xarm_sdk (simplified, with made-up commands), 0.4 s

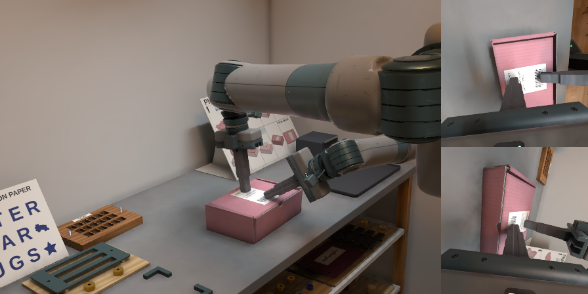R 603 -91 87, 83 8 -55, 55 5 83, 0. L 685 -84 88, -13 -1 -99, -99 -10 13, 0. Base. Camera -241 964 646, 66 -69 -30, -73 -69 -4
right.set_servo_cartesian([603.0, -91.5, 87.3, 123.6, -0.2, 95.6])
right.set_gripper_position(0)
left.set_servo_cartesian([684.7, -83.7, 88.0, 172.3, 0.0, -84.3])
left.set_gripper_position(0)
base.move(0.0, 0.0, 0.0)

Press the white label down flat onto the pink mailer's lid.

right.set_servo_cartesian([596.3, -98.2, 94.7, 126.5, 0.1, 95.6])
right.set_gripper_position(2)
left.set_servo_cartesian([636.9, -80.2, 99.5, 171.8, 0.0, -84.4])
left.set_gripper_position(6)
base.move(0.3, 0.0, 0.0)
